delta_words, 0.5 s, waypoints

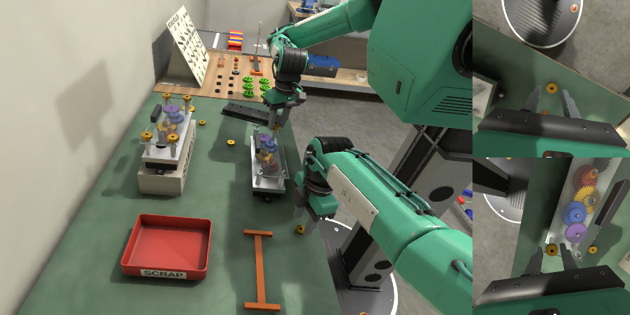R 180 449 760, 0 100 1, -89 0 -46, 36. L 218 513 421, 1 100 0, 28 0 -96, 42. Base. Camera 552, 6 62 78, 99 -10 0

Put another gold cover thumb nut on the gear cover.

R left 1 up 18 ccw 8 L right 0 B500500500
